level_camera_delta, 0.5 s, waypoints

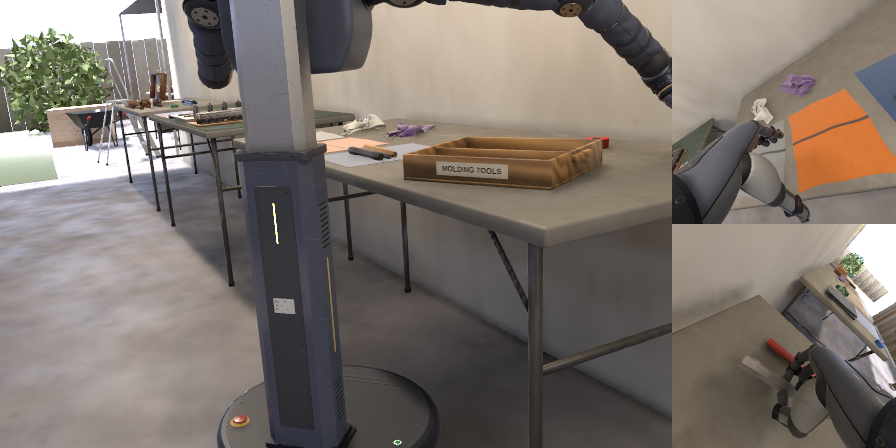R 778 261 1411, 2 100 1, 53 0 -85, 4, tips 18 33 106, 18 59 107, 6 45 63, -10 42 56, -22 42 51. L -187 63 2141, 0 100 0, -77 0 -64, 96, tips 15 12 123, 21 -106 124, 4 -106 125, -13 -107 122, -28 -104 102. Base. Camera 1086, -2 25 97, 100 8 0

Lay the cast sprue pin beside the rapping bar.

R500485499500500500496t500504497i501495497m500500500r500500500l500500500 L500500500 B500500500
